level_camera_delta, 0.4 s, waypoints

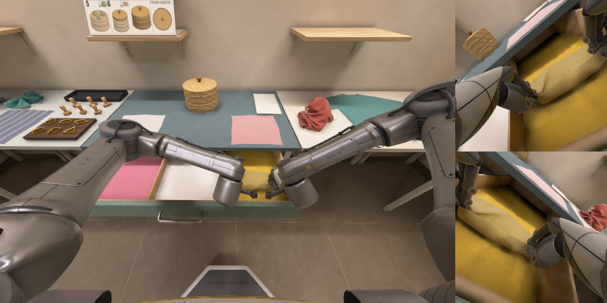R 201 597 359, 0 99 12, 0 -12 99, 0, tips 20 55 126, 26 67 137, 7 63 136, -11 62 131. L 15 596 361, 0 99 12, -1 12 -99, 0, tips 18 -48 134, 28 -59 137, 6 -58 135, -11 -52 131. Base. Head 0 46. Camera 1304, 0 72 69, 100 0 0

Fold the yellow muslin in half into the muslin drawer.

R500500500t501507496i499495499m500498499 L500501500500500500506t498512501i499494501m501497500r500494500 B500500500
